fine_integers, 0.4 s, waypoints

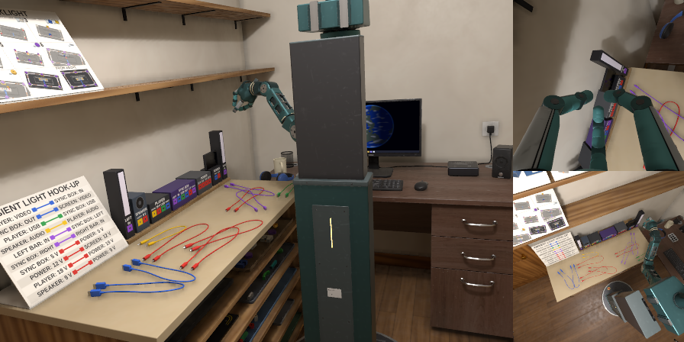R 416 564 1228, 35 72 -60, -21 -56 -80, 20, tips 0 -19 153, 16 9 152, -16 9 153. Base. Camera -1413 -302 1426, 89 39 -25, 38 -92 -9
41602,56419,122764,-21804,4372,-2853,2004,0,-1859,15262,1586,916,15249,-1563,902,15268,0,0,0

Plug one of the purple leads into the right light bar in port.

41597,56376,112086,-21805,4373,-2854,1998,0,-1911,15275,1604,907,15245,-1520,897,15258,-3,0,-3
